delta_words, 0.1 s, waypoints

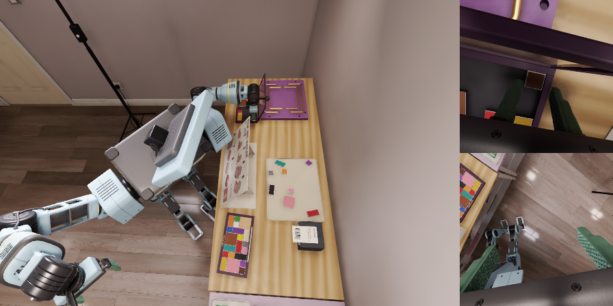R -438 780 42, 0 100 0, -73 0 -69, 110. L 57 1258 1016, 1 100 0, -6 0 -100, 38. Base. Camera 1310, -6 86 51, 100 7 0

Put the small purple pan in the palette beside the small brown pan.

R up 1 L right 19 up 88 near 31 tipaway 0 B500500499
